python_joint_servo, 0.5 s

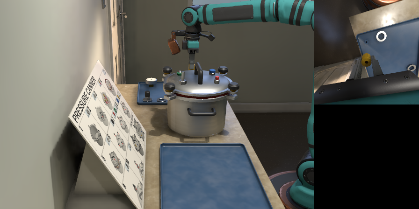R joints 41 1 98 0 81 -36, 519 -398 962, 0 0 -100, 10 100 0, 26. Camera 820 1115 1439, -9 -91 -40, -100 9 0
arm.servo_j([0.715, 0.019, 1.717, 0.001, 1.406, -0.620])
arm.gripper.move(0.026)

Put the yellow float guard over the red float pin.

arm.servo_j([0.561, -0.096, 1.747, -0.002, 1.492, -0.654])
arm.gripper.move(0.000)
